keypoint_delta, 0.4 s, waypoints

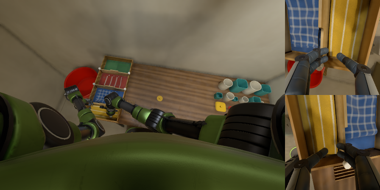R -244 933 225, -15 96 22, 18 -19 97, 20, tips 0 -20 146, 12 18 147, -12 18 147. L -438 933 263, 17 97 16, -18 19 -97, 20, tips 0 19 145, 12 -18 147, -12 -18 146. Base. Head 0 69. Camera 1015, 0 93 36, 100 0 0

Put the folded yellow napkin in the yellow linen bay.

R497475488507498531508483537t500499500i500500500m500500500 L497476486506498533507483538t500500500i500499500m500500500 B500500500 E500500
